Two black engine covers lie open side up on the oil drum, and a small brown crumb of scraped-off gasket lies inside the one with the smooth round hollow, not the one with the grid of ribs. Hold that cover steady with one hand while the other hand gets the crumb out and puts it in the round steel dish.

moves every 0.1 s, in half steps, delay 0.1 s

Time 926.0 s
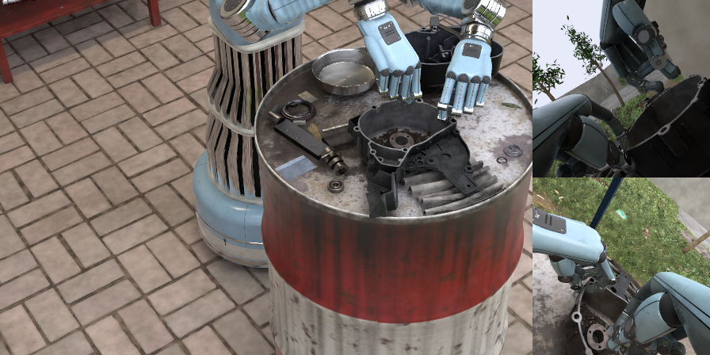C541 R546753596485596526552530420000t518576626i517603628m507568582r491563571l480561563e475734646 L572767592483595474526529592000t519423626i524406625m507431582r491437572l479439563e568754705

Rt498500500
hold
hold
Rt501500500m500500501r500500499l500500499
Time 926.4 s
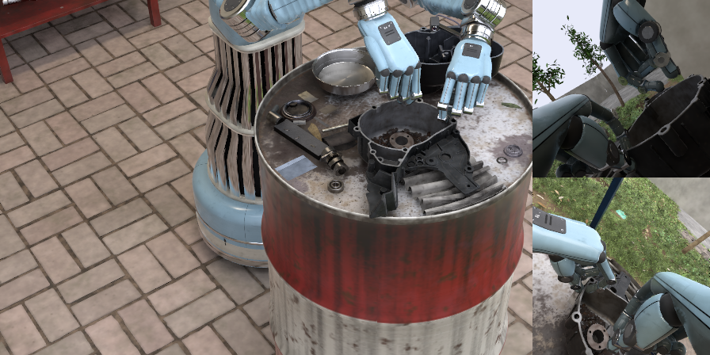C541 R546753596485596526552530420000t518575626i517603628m507569582r491563571l480561563e475734646 L572767592483595474526529592000t519423626i524406625m507431582r491437572l479439563e568754705

Rt501498501
hold
Rt501498501r500500499l501500499
Rt501498501m500500501
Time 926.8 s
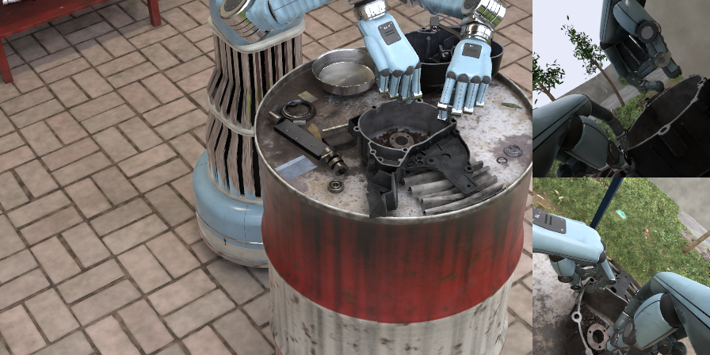C541 R546753596485596526552530420000t519573627i517604628m507569582r491563570l479561562e475734646 L572767592483595474526529592000t519423626i524406625m507431582r491437572l479439563e568754705

hold
Rt501498501r500500499l500500499
Rt501498501
Rm500500501
Rt501498501r500500499
Rl501500499
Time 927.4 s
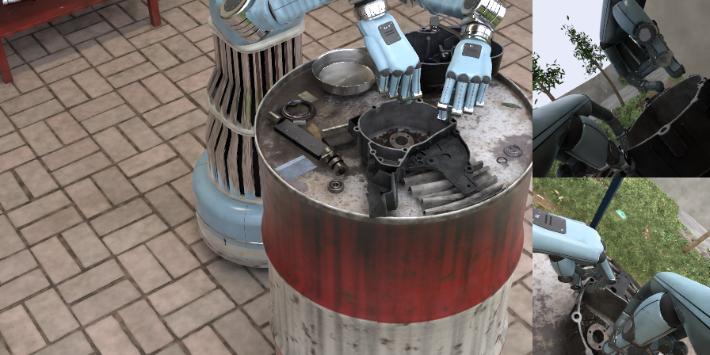C541 R546753596485596526552530420000t521569629i517604628m507568583r491563569l479561561e475734646 L572767592483595474526529592000t519423626i524406625m507431582r491437572l479439563e568754705

Rt501498501
Rt507483502m498504507r499497496l501498497
Rt507483502l501498497
Rt507483501m498504507r499497496l501498497
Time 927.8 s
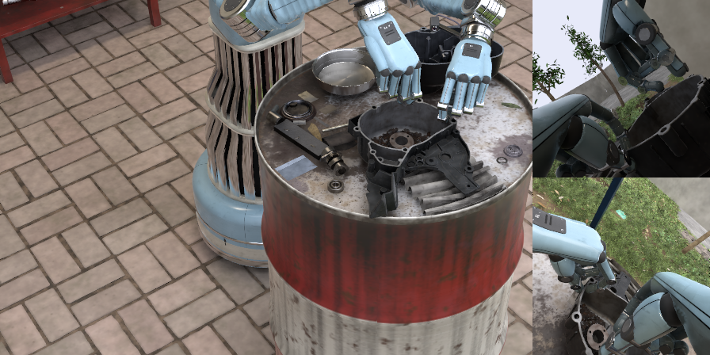C541 R546753596485596526552530420014t527556631i517605628m506569588r491560566l479559558e475734646 L572767592483595474526529592000t519423626i524406625m507431582r491437572l479439563e568754705

Rt507483499m499505507r500498497l501499498
Rt507483498m499505507
Rt507483497m500505507
Rt508483496m500505507
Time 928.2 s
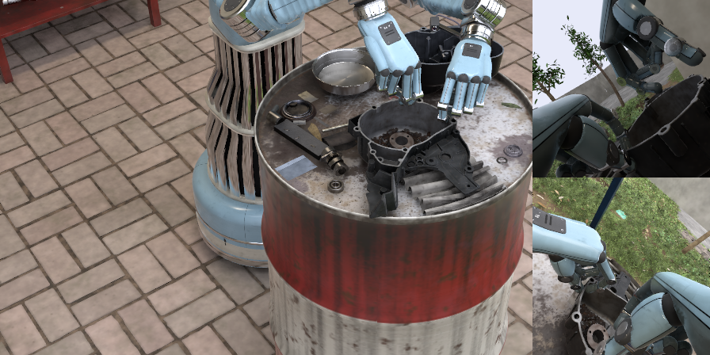C541 R546753596485596526552530420036t535536629i518607628m505571594r491559564l479558556e475734646 L572767592483595474526529592000t519423626i524406625m507431582r491437572l479439563e568754705

Rt508484495m500504506
Rt507485495m500506507r499500499
Rt508487494m500506507
Rt508492495m500507507
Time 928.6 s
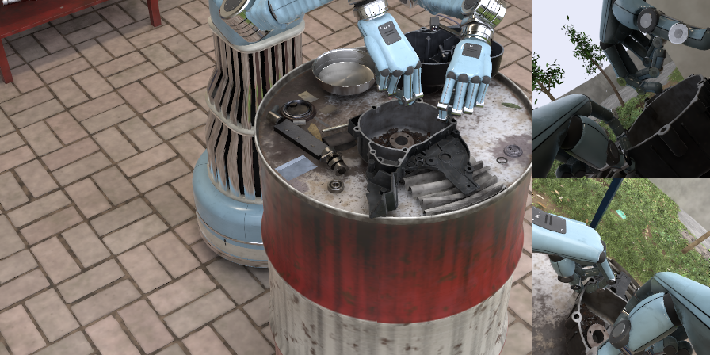C541 R546753596485596526552530420056t544518623i517606628m506575601r491559563l479558556e475734646 L572767592483595474526529592000t519423626i524406625m507431582r491437572l479439563e568754705

Rt508497497m500507507
Rt509500498m500507507
Rt509500497m500508506
Rt509498496m499508506
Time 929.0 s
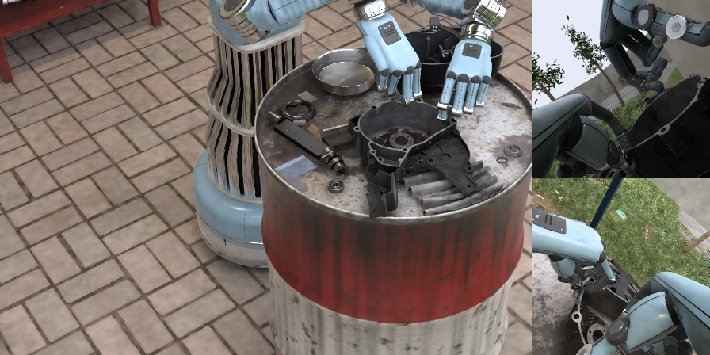C541 R546753596485596526552530420057t556520621i517603628m505584610r491559563l479558556e475734646 L572767592483595474526529592000t519423626i524406625m507431582r491437572l479439563e568754705

Rt508496495m499509506
Rt508498496m501509506
Rt508498495m501509505
Rt508498495m501507505
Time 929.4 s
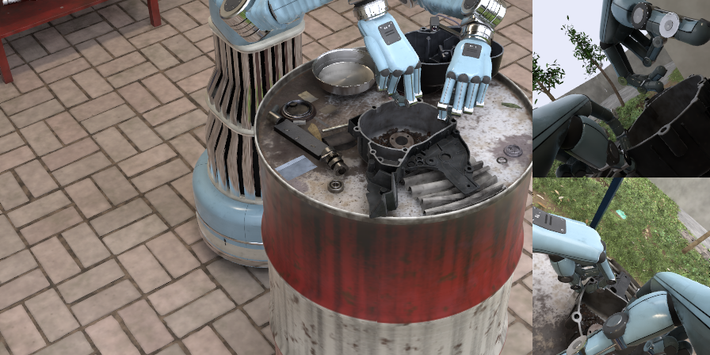C541 R546753596485596526552530420062t567520616i518604628m505592616r491559563l479558556e475734646 L572767592483595474526529592000t519423626i524406625m507431582r491437572l479439563e568754705

Rt508497494m501506504
Rt508499495m501505504
Rt508500495m501505504
Rt508500494m501505504
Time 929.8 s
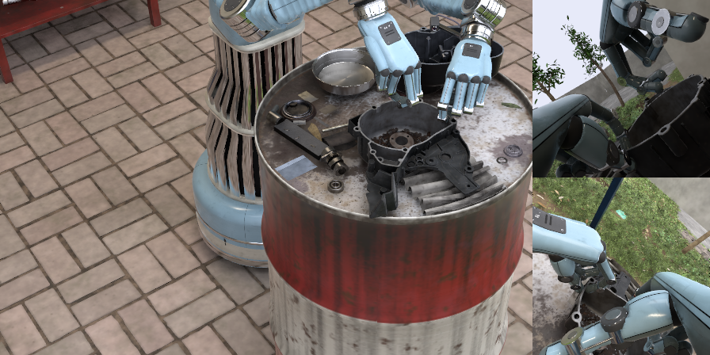C541 R546753596485596526552530420065t577519610i518605628m505596621r491559563l479558556e475734646 L572767592483595474526529592000t519423626i524406625m507431582r491437572l479439563e568754705

Rt507499494m501505504
Rt507499494m501505504
Rt507500494m501504504
Rt507499494m501504503
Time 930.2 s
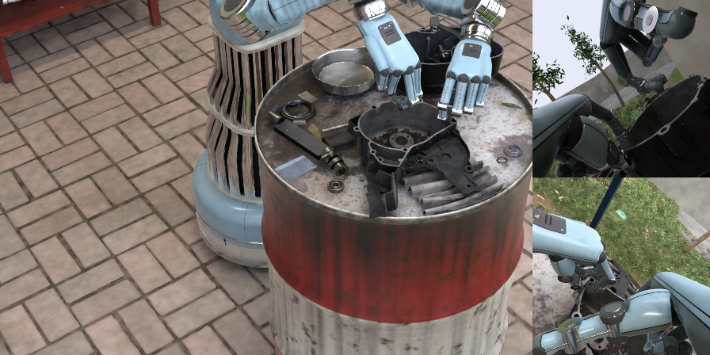C541 R546753596485596526552530420068t586518602i518603628m505601626r491559563l479558556e475734646 L572767592483595474526529592000t519423626i524406625m507431582r491437572l479439563e568754705

Rt507500494
Rt507500493
Rt506498492
Rt506498492m501499500
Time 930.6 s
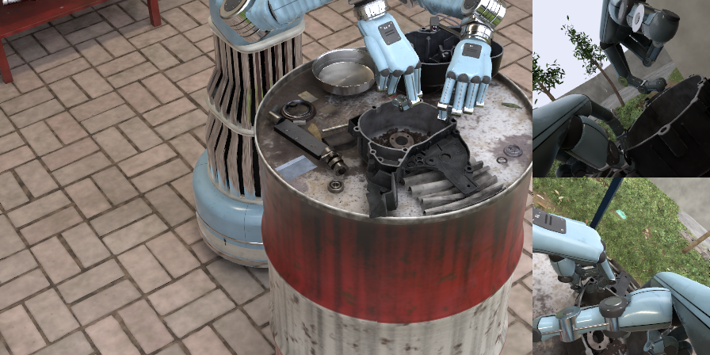C541 R546753596485596526552530420066t595520595i518602628m505604627r491559563l479558556e475734646 L572767592483595474526529592000t519423626i524406625m507431582r491437572l479439563e568754705

Rt506500493
Rt506500493
Rt506500492
Rt505500492
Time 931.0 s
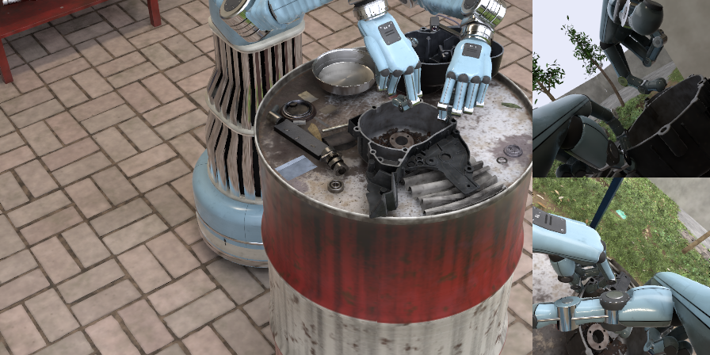C541 R546753596485596526552530420063t604524586i518602628m505604628r491559563l479558556e475734646 L572767592483595474526529592000t519423626i524406625m507431582r491437572l479439563e568754705

Rt505499492
Rt505501492
Rt505501492
Rt504500492
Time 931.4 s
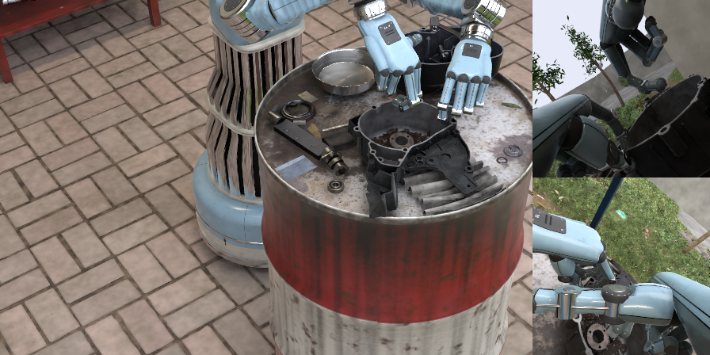C541 R546753596485596526552530420062t610524577i518602628m505604628r491559563l479558556e475734646 L572767592483595474526529592000t519423626i524406625m507431582r491437572l479439563e568754705

Rt504501492
Rt504501492
Rt504501492
Rt504501491
